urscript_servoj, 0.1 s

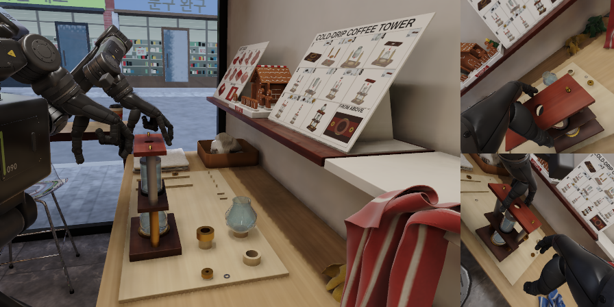R joints 143 56 -104 130 103 -65 42, 361 -132 1092, 0 0 -100, 82 57 0, 73, tips 15 3 124, 24 91 125, 6 91 125, -10 41 65, -22 39 59. L joints 148 24 -113 121 94 -77 107, 409 64 1074, 2 -4 -100, -96 -28 -1, 96, tips 15 10 123, 24 -103 125, 6 -102 125, -10 -42 60, -22 -40 55. Torso joints 235. Base. Camera 642 -770 1281, 0 96 -27, 100 1 2
servoj([2.4993, 0.9783, -1.8166, 2.2689, 1.7977, -1.1286, 0.7250]) # right
rq_move(62) # right
set_thumb([0.015, 0.003, 0.124]) # right
set_index([0.024, 0.091, 0.125]) # right
set_middle([0.006, 0.091, 0.125]) # right
set_ring([-0.010, 0.041, 0.065]) # right
set_little([-0.022, 0.039, 0.059]) # right
servoj([2.5782, 0.4253, -1.9690, 2.1077, 1.6476, -1.3398, 1.8669]) # left
rq_move(0) # left
set_thumb([0.015, 0.010, 0.123]) # left
set_index([0.024, -0.103, 0.125]) # left
set_middle([0.006, -0.102, 0.125]) # left
set_ring([-0.010, -0.042, 0.060]) # left
set_little([-0.022, -0.040, 0.055]) # left
set_torso([0.235])
set_base([0.000, 0.000, 0.0000])

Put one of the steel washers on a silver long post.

set_middle([0.006, 0.090, 0.125]) # right
set_little([-0.021, 0.039, 0.059]) # right
servoj([2.5905, 0.4287, -1.9517, 2.0833, 1.6734, -1.3572, 1.8359]) # left
set_thumb([0.015, 0.008, 0.124]) # left
set_index([0.024, -0.106, 0.124]) # left
set_ring([-0.010, -0.040, 0.064]) # left
set_little([-0.022, -0.039, 0.059]) # left
set_base([0.000, 0.000, -0.0003])
